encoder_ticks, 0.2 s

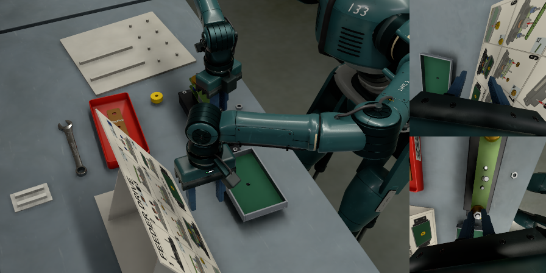R joints 107 24 -110 108 -79 73 152, 403 -60 115, 0 0 -100, -95 -30 0, 16. L joints 98 32 -98 67 -82 89 -60, 578 222 158, 0 -1 -100, 100 -8 0, 50. Torso joints 405. Base. Camera 933 973 1128, -31 -65 -69, -90 44 -2
3261,2325,794,3276,1150,2878,3775,16,3166,2415,931,2815,1118,3062,1368,50,405,0,0,2048

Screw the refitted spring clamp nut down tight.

3259,2323,795,3270,1158,2881,3769,30,3166,2415,931,2815,1118,3062,1368,50,405,0,0,2048
